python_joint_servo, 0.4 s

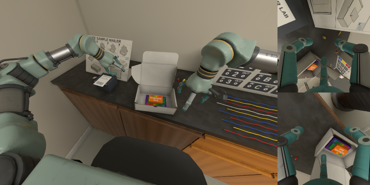R joints 104 39 -90 115 -115 114 122, 439 -156 136, 2 1 -100, -12 99 1, 110, tips 0 -63 146, 55 31 147, -55 31 147. L joints 91 57 -81 95 -107 73 25, 612 266 145, 46 -41 -79, 89 22 41, 63, tips 0 39 147, 35 -20 147, -34 -19 146. Torso joints 405. Base. Head 13 46. Camera 106 17 486, 68 15 -72, 22 -98 0
right.servo_j([1.819, 0.675, -1.563, 2.001, -2.000, 1.981, 2.134])
right.gripper.move(0.110)
right.move_thumb(0.000, -0.063, 0.146)
right.move_index(0.055, 0.031, 0.147)
right.move_middle(-0.055, 0.031, 0.147)
left.servo_j([1.593, 0.997, -1.410, 1.658, -1.859, 1.274, 0.431])
left.gripper.move(0.063)
left.move_thumb(0.000, 0.039, 0.147)
left.move_index(0.035, -0.020, 0.147)
left.move_middle(-0.034, -0.019, 0.146)
torso.move(0.405)
base.move(0.000, 0.000, 0.000)
head.move(0.219, 0.799)

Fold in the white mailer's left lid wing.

right.servo_j([1.757, 0.376, -1.563, 1.772, -2.031, 1.963, 2.255])
right.gripper.move(0.111)
right.move_index(0.055, 0.032, 0.147)
left.servo_j([1.588, 0.981, -1.411, 1.630, -1.863, 1.265, 0.423])
left.move_middle(-0.034, -0.019, 0.147)
